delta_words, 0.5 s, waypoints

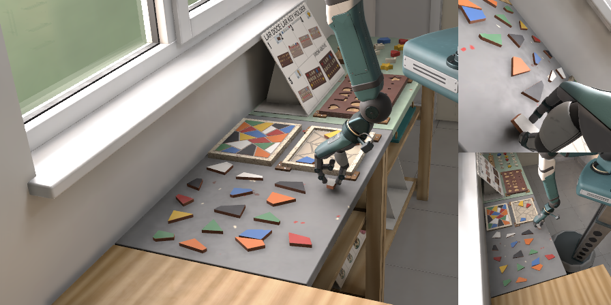R 196 839 1508, 4 100 7, -94 2 33, 10, tips 16 29 124, 15 64 125, 7 44 70. Base. Camera 866, -4 44 90, 100 8 0

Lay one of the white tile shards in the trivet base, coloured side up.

R right 7 up 31 away 27 cw 4 close 10t500503499i500497499m500500500 B500500500
